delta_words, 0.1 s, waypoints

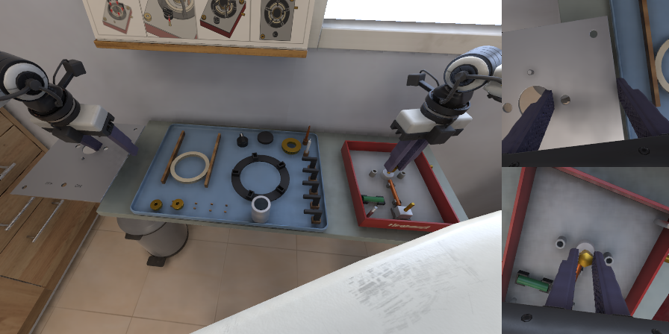R 376 451 360, 0 100 0, 99 0 13, 19. L -351 427 394, 3 95 31, 99 0 -10, 81. Base. Head -20 52. Camera 516, 0 79 62, 100 0 0

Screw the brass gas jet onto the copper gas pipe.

R up 1 tipaway 0 close 19 L up 2 tipaway 0 close 10 B500500500 E500500
